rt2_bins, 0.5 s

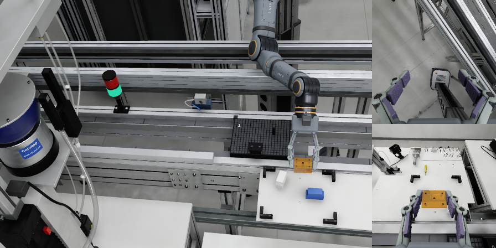R 663 -609 108, 54 -54 -65, -71 -70 0, 53. L 391 340 337, 34 -8 -94, 14 -98 13, 106. Camera 1218 -1228 1261, -60 29 -75, 57 81 -15

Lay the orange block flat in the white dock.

0 124 60 86 127 127 122 147 128 127 128 128 128 128 0
